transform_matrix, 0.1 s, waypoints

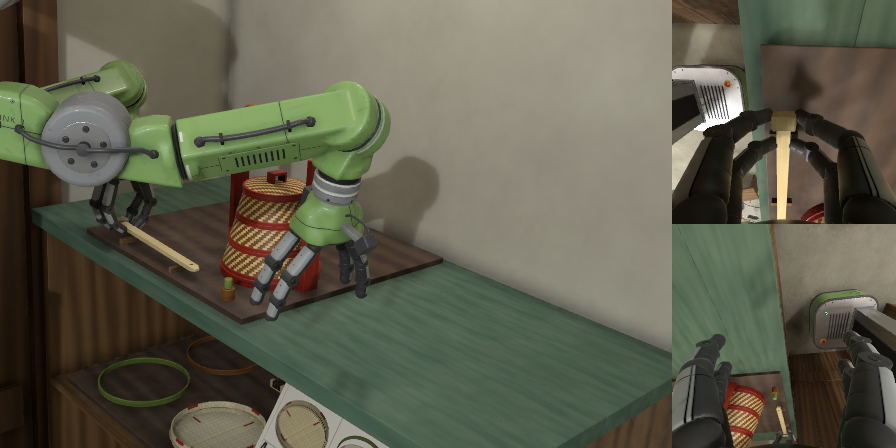R 427 -391 930, 2 21 -98, -100 9 0, 126, tips 18 -74 147, 18 74 147, -18 74 147, -18 -74 147. L 486 181 842, 0 -3 -100, 100 0 0, 20, tips 19 18 146, 18 -19 146, -18 -14 145, -18 13 145. Base. Camera -326 -1183 1405, 67 67 -33, 72 -68 8
right matrix: -0.085 -0.996 0.019 0.427 -0.974 0.087 0.209 -0.391 -0.209 -0.001 -0.978 0.930; gripper: 0.126; thumb: 0.018 -0.074 0.147; index: 0.018 0.074 0.147; middle: -0.018 0.074 0.147; ring: -0.018 -0.074 0.147
left matrix: 0.003 1.000 0.003 0.486 1.000 -0.003 -0.031 0.181 -0.031 0.003 -1.000 0.842; gripper: 0.020; thumb: 0.019 0.018 0.146; index: 0.018 -0.019 0.146; middle: -0.018 -0.014 0.145; ring: -0.018 0.013 0.145
base: 0.000 0.000 0.000

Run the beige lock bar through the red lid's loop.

right matrix: -0.086 -0.996 0.020 0.427 -0.973 0.088 0.213 -0.391 -0.214 -0.001 -0.977 0.930
left matrix: 0.004 1.000 0.006 0.486 0.999 -0.004 -0.036 0.181 -0.036 0.006 -0.999 0.856; gripper: 0.006; thumb: 0.019 0.003 0.140; index: 0.018 0.003 0.137; middle: -0.018 0.003 0.138; ring: -0.018 -0.004 0.137
